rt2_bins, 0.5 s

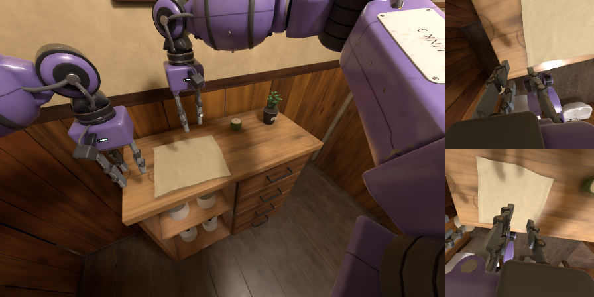R 624 -121 1024, -1 0 -100, -6 -100 0, 36. L 539 80 968, 0 0 -100, -6 -100 0, 36. Camera 197 -35 1294, 66 -30 -69, -42 -91 0

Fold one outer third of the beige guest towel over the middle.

0 173 188 83 129 128 124 184 122 111 101 128 129 125 184
